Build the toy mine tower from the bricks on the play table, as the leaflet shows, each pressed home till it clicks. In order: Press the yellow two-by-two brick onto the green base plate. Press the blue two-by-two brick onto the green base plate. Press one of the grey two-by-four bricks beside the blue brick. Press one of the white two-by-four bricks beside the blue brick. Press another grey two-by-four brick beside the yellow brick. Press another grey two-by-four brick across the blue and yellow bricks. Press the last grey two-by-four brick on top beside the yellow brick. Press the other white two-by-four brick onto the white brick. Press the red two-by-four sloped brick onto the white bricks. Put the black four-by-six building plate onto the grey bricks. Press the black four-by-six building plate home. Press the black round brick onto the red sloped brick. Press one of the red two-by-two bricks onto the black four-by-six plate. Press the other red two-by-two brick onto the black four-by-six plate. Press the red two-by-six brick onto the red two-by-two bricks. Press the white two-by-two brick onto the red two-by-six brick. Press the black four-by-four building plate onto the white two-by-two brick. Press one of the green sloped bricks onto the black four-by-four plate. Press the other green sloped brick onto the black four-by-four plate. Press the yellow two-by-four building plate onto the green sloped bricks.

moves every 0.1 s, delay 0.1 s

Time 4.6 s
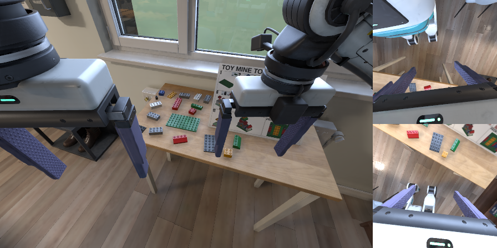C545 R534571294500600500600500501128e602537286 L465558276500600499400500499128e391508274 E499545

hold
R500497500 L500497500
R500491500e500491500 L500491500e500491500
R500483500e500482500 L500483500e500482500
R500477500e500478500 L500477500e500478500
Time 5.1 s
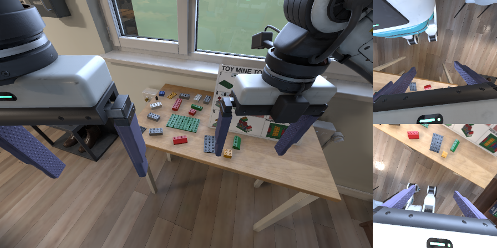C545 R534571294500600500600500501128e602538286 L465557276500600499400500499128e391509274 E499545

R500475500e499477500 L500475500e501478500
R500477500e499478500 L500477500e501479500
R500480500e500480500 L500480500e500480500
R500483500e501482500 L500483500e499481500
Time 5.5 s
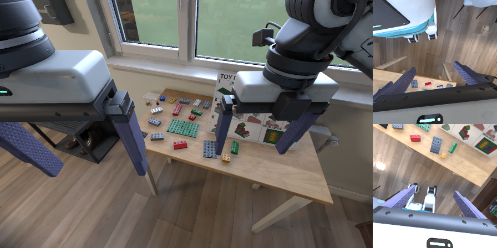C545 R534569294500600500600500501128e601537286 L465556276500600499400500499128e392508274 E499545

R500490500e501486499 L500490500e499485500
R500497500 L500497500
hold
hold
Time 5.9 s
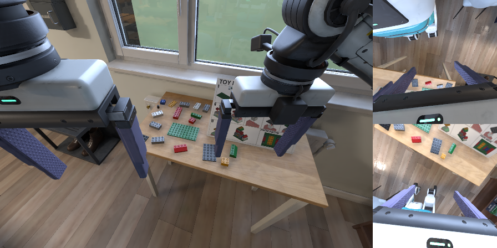C545 R534571294500600500600500501128e602536286 L465558276500600499400500499128e391507274 E499545

hold
hold
B502500498
B510500491
B522500481
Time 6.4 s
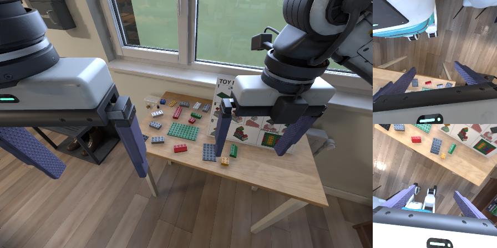C545 R534571294500600500600500501128e602536286 L465558276500600499400500499128e391507274 E499545

B534499471
B545498462
R501501501 B553498455
L501500501 B558498450
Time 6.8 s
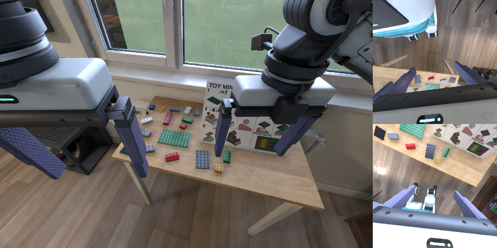C545 R534571294500600501600500501128e602536286 L465558276500600500400500499128e391507274 E499545

B561497447
R501500500 B563497446
B561497447
B557497450
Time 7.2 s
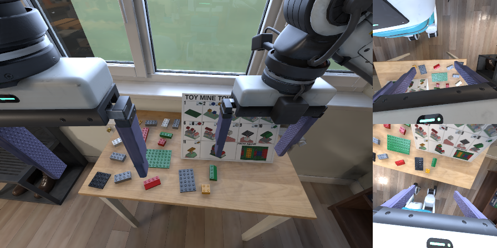C545 R534571294500600500600500501128e602536286 L465557276500600499400500499128e391507274 E499545

B551497455
B544498462
B534499471
R499499499 B522500480
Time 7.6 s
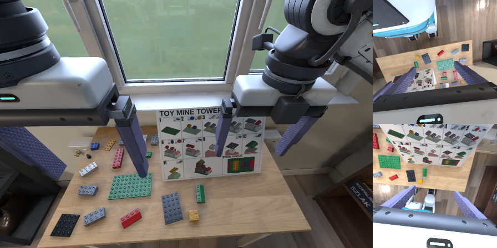C545 R534571294500600500600500501128e602536286 L465557276500600499400500499128e391507273 E499545

B510500490
hold
hold
hold
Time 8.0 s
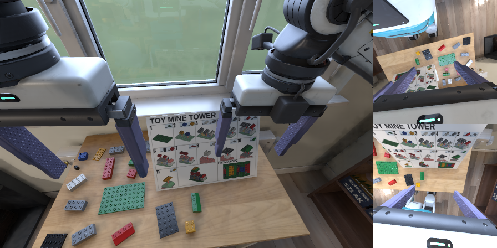C545 R534571294500600500600500501128e602536286 L465557276500600499400500499128e391507274 E499545

hold
hold
E512504
E537512
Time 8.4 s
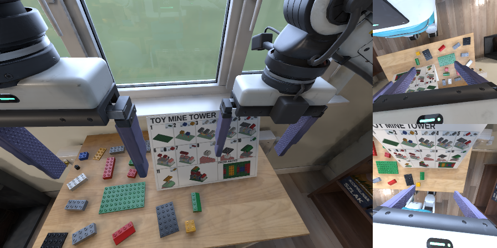C545 R534571294500600500600500501128e602536286 L465557276500600499400500499128e391507274 E499545

E565521
E581525
E575523
E550516
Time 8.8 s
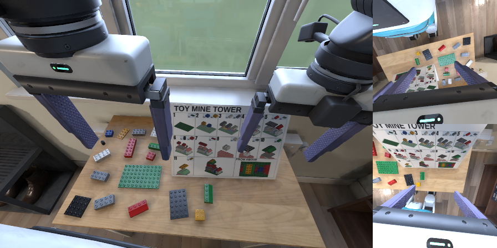C549 R549569285500600500598500479128e613535262 L477556283500600499402500521128e405506298 E512549

hold
hold
hold
hold
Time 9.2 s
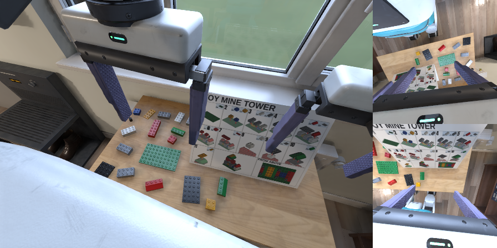C552 R558568277500600500593500462128e617533243 L487554287500600499407500538128e418504313 E522552

hold
hold
R504509500e505500493 L504509498500495500500
R510520501e510498484 L509519495500489500460
R516531502e515497475 L514532493500481500460
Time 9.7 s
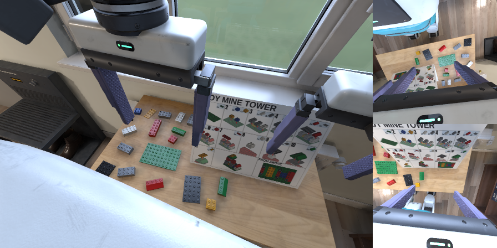C552 R560571277500600500593500462128e618533242 L488557286500600499405500533128e420505314 E522552

R521539503e516499471 L518543491500474500460
R523542503 L520548490500471500500
R523542502 L521549490500471499500
R523543501e507516479 L521549490500471499460
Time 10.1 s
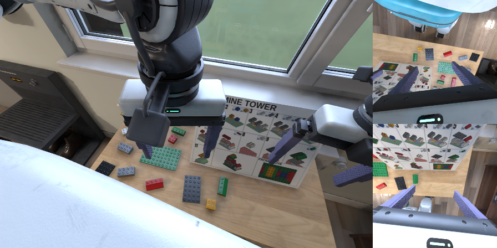C552 R569588278500600500593500462128e624534231 L496576282499600499400499493101e429506317 E522552

R523544500 L520549489500471499464
R523544500 L520550490500471499500
R522544500 L520551492500471499500e534520505
R522544500e502517483 L520550493500471499500e533522503
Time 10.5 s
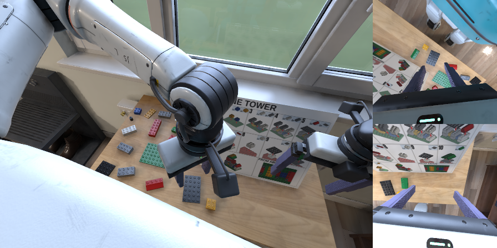C552 R579608278500600500593500462128e627542221 L505599278499600499413499450054e444513320 E522552

R523543499 L519549492501471499500
R523542498 L520550491501470499500
R520539499 L520550490500471499500
R515530500 L519547490500473499500
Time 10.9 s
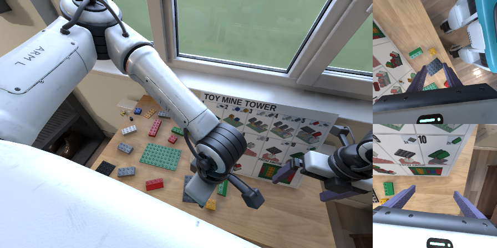C552 R589627277500600500593500462128e628549214 L514622274499600499444499417054e460525321 E522552

R510519500 L518542491500475499500
R505509500 L513530494500481499500
L508517497501489499500
L504507499501495499500
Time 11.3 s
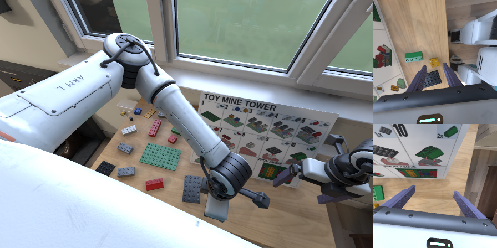C552 R593635277500600500593500462128e627552212 L520638270500600499474499404054e469540318 E522552

L501502500
hold
hold
L502509499
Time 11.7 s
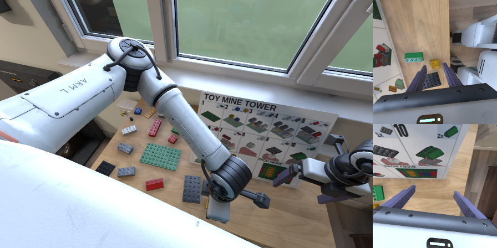C552 R593635277500600500593500462128e628552212 L521639270500600500476500403054e470541317 E522552

L503518498500499500500
L502519498
L501516500
R500500500 L500510500
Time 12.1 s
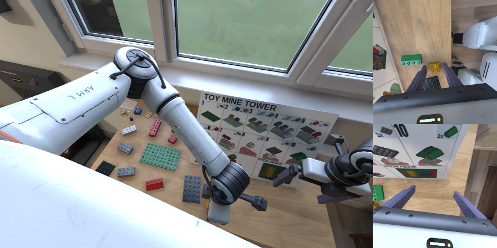C552 R593635277500600500593500462128e627552212 L522646270500600500477500403054e472546316 E522552

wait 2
L500499500500500500465
hold
L500500500
hold
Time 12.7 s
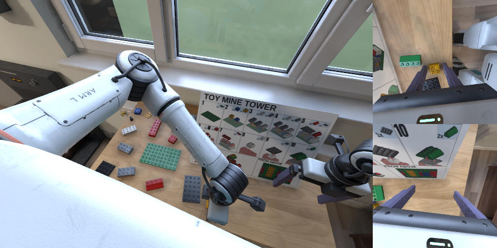C552 R593635277500600500593500462128e628552212 L522647270500600500477500403054e472547316 E522552

hold
hold
hold
hold
L498490501e498489503
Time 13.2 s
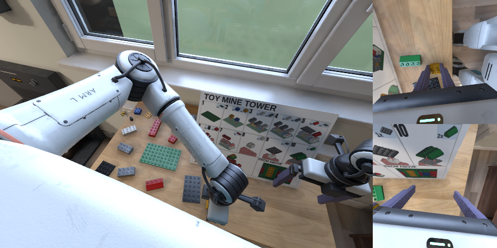C552 R593635277500600500593500462128e628552212 L522647270500600500477500403031e472547316 E522552

L496480504
L489476512
L480477520
L472483528
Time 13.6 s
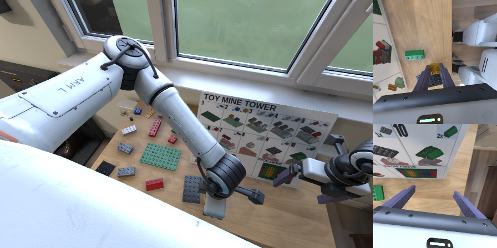C552 R593635277500600500593500462128e627552212 L518639274501600500477500403031e468541318 E522552

L467490533
L465495536500501500500
L465498538
L466499538e453488500
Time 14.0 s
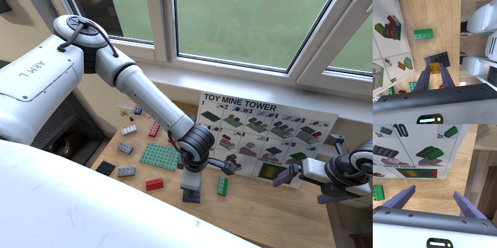C552 R593635277500600500593500462128e628552212 L503635289501600500476500403031e448534323 E522552

L467501536e458488497
L467504536500501501500
L467506535
L472508531e466507492
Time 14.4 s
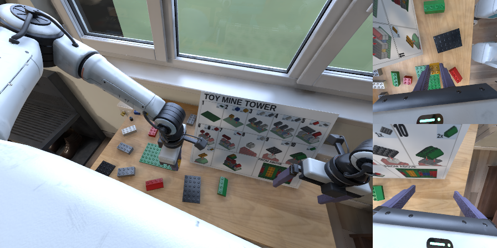C552 R593635277500600500593500462128e628552212 L489636305501600499475499403031e428530322 E522552

L478509525e471513492
L484511517e484509495
L491511511
L497510505
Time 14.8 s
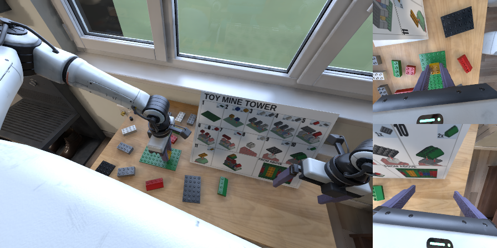C552 R593635277500600500593500462128e628552212 L480640315501600499475500403031e415533319 E522552

L500510500
L501506499
hold
L500500500
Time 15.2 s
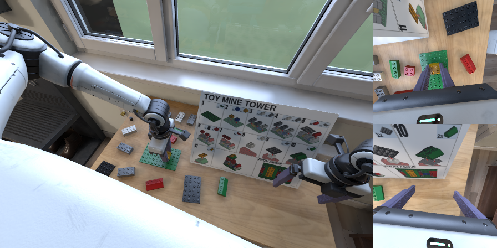C552 R593635277500600500593500462128e628552212 L480643315501600500475500403031e416535319 E522552

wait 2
L503502500
L505503500
L504502500
hold
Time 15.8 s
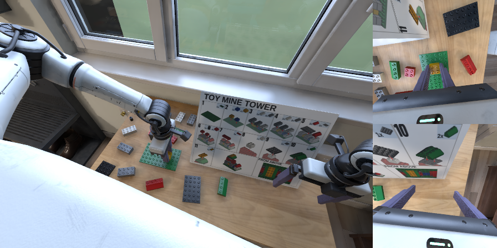C552 R593635277500600500593500462128e628552212 L481644315501600500475500403031e417536319 E522552

hold
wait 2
L499500500
hold
hold
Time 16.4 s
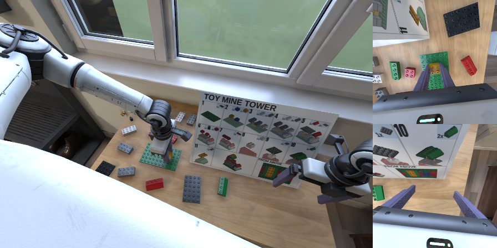C552 R593635277500600500593500462128e628552212 L481644315501600500475500403031e417536319 E522552

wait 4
L500501500
L500502500
L500504500
L499506500
L500508500
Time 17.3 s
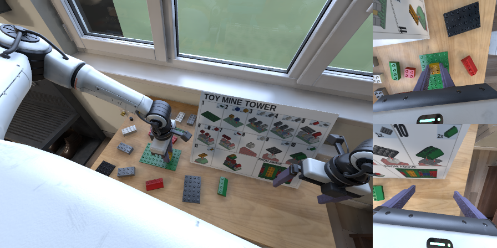C552 R593635277500600500593500462128e628552212 L481645315501600500475500403031e418536319 E522552

L500510500
L500511500
hold
L499511500500500500500
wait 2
L499505500
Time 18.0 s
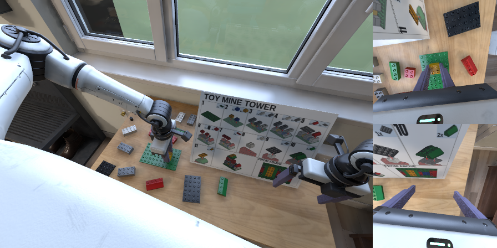C552 R593635278500600500593500462128e628552213 L481645316500600500475500403031e418537320 E522552

L499499499
L499498499
hold
L500499499
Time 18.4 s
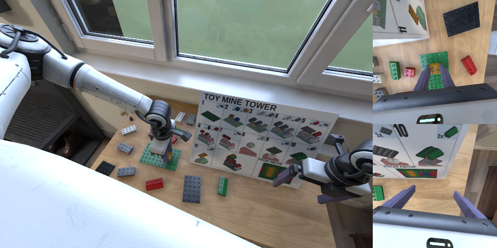C552 R593635277500600500593500462128e628551212 L480644315500600500475500403031e417536319 E522552

L500501499
L500505500
L500508500
L499509500
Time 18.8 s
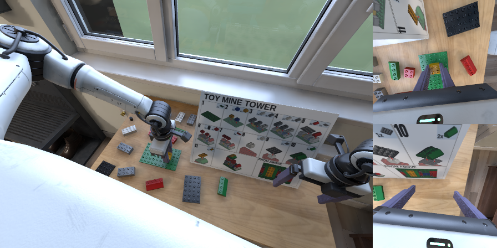C552 R593635277500600500593500462128e628552212 L481645315500600500475500403031e417537319 E522552

L499511500
L499512500
hold
hold
L499507500499501501500
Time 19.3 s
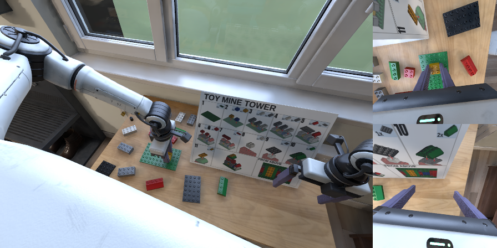C552 R593635278500600500593500462128e628552213 L481645316501600501475501403031e417537320 E522552

L499502500
L500501501
L501501502
L501501502
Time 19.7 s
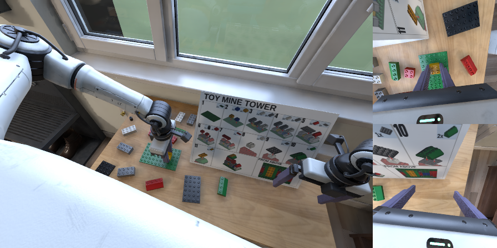C552 R593635277500600500593500462128e628552212 L481644315500600500474500403031e417537319 E522552

L501501502
L500501502
L498500501
L498500499
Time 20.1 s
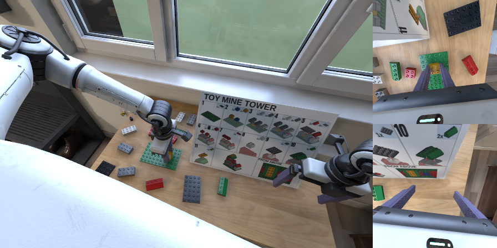C552 R593635277500600500593500462128e628551212 L481645316500600500474500403031e418537320 E522552

L499500497
hold
L501500499
L501500500
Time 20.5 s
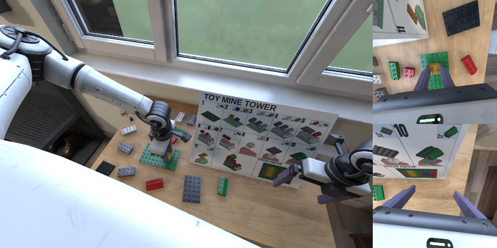C552 R593635277500600500593500462128e628552212 L480645315500600500474500403031e417537319 E522552

L501501501
L500503501
L500505501
L500507501
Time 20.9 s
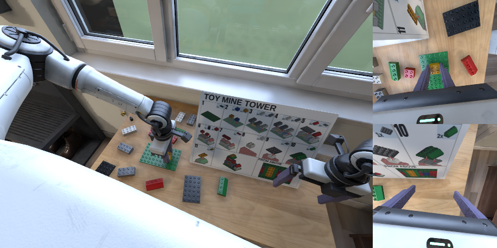C552 R593635277500600500593500462128e628552212 L481645315500600500474500403031e418537320 E522552

L500509501
hold
hold
hold
L500504501
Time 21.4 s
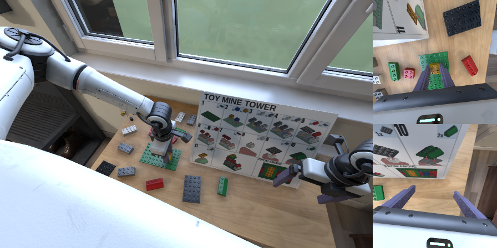C552 R593635277500600500593500462128e628552212 L481646316500600500474500403031e418538320 E522552

L500501501500500500514
L500500501500500500510
hold
hold
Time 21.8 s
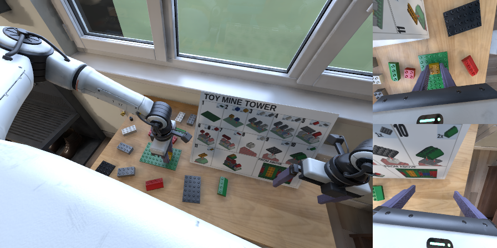C552 R593635277500600500593500462128e628552212 L481645315500600500474500403044e418537319 E522552

hold
hold
L500498499e502495501
L500488500
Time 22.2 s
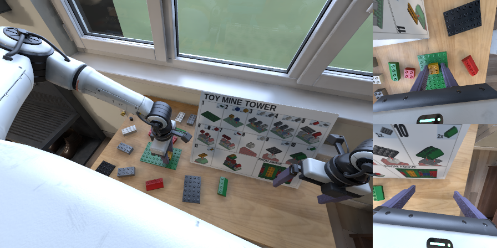C552 R593635277500600500593500462128e628551212 L481646315500600500474500403041e418537319 E522552

L499478501500499500500
L495480506499496500500
L491487513499491500513
L484492524500482500500
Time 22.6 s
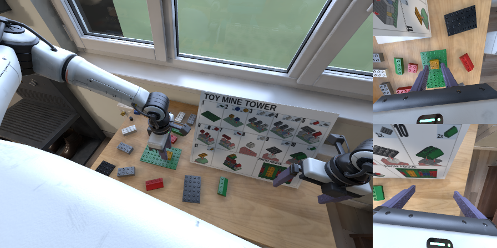C552 R593634277500600500593500462128e628551212 L479638317500600500479500402041e415533319 E522552

L477495535500475500500
L473496539500471500500
L472496541500470500500
L472495541500470500500e487498493
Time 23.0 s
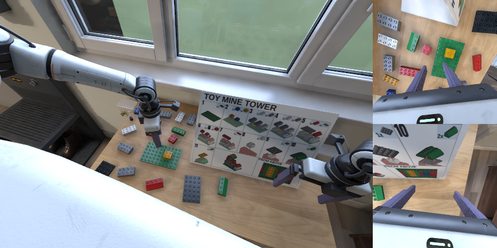C552 R593634277500600500593500462128e628551212 L469635333501600499518499402054e406532315 E522552

L472495540500471500500e493497496
L472497540501471501500
L472501539501470501500
L473504540501470500500
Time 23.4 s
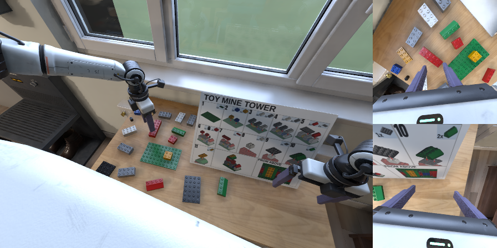C552 R593635277500600500593500462128e627552212 L456634351501600500560499420054e402532312 E522552

L473506542501471500500
L473506543500471500500
L474505543501471500500
L476505540501473501500
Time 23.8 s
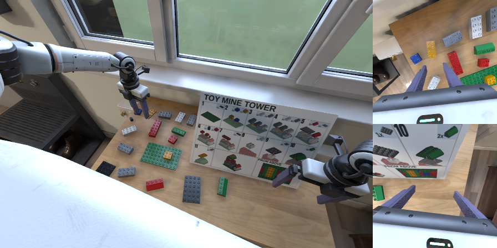C552 R593635277500600500593500462128e627552212 L444637370501600499589499455054e405536314 E522552

L479506535501476501500
L483507525501483501500
L488507515501490501500
hold
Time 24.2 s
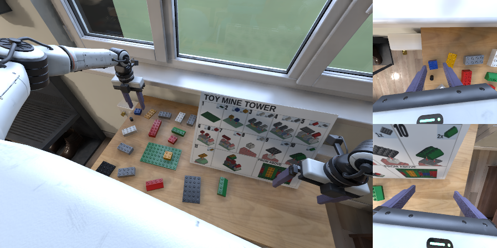C552 R593635277500600500593500462128e627552212 L436639383501600500599499486054e413541317 E522552

L499501502501499500500
hold
hold
L500508498500502500500
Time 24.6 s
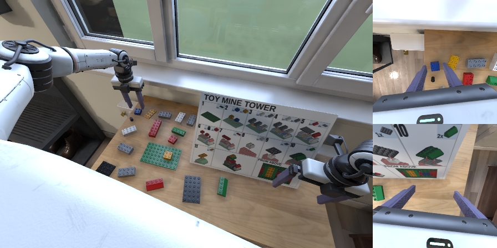C552 R593635277500600500593500462128e627552212 L435640384501600500599499488054e415543318 E522552

L500515496500503500500
L500517497
L500514499
L501508500
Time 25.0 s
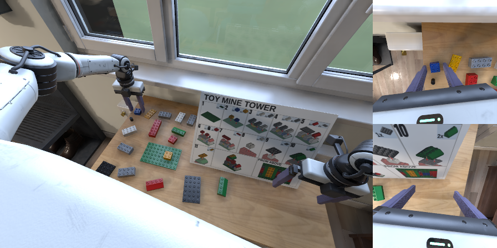C552 R593635277500600500593500462128e627552212 L435646383500600500599500486054e415545318 E522552

hold
L500500500
L499500500500500500465
hold
hold
